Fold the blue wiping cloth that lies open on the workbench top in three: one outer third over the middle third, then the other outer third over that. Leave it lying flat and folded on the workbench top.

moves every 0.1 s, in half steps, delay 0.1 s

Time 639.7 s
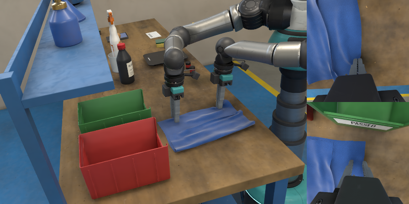C530 R501649478494600500473499596027e515595545 L544650491489599497474500597001e602586450

hold
R499504502
R498506504501502503500
hold
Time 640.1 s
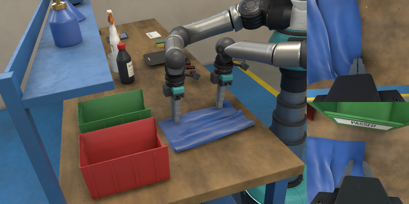C530 R501650478492600499473498596027e515595545 L544650491489599497474500597001e602586450

R499502502500500500500
hold
R498500499
hold
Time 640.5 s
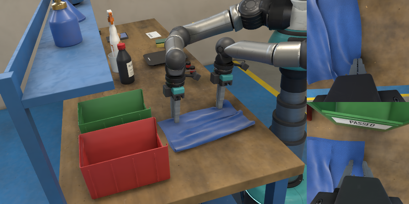C530 R501650478491600499474498596027e515595545 L544650491489599497474500597001e602586450

R500502500
R500506500
R500508500
R500510500
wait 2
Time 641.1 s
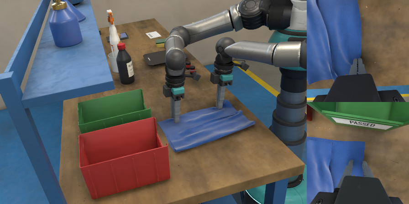C530 R501650478491600499474499596027e516595545 L544650491489599497474500597001e602586450

hold
R500510500502500501494
hold
R500508500
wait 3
R499508502501500498495
